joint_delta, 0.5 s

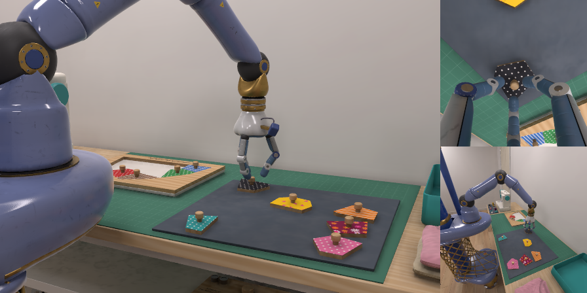R joints 17 52 -3 83 3 45 -135, 571 -176 48, -1 -1 -100, -41 91 0, 34, tips 0 -25 147, 22 12 146, -22 13 146. Torso joints 530. Base. Camera -479 -627 346, 87 45 -20, 46 -89 -1

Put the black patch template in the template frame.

R500520503502499478502501i500500500m500500500
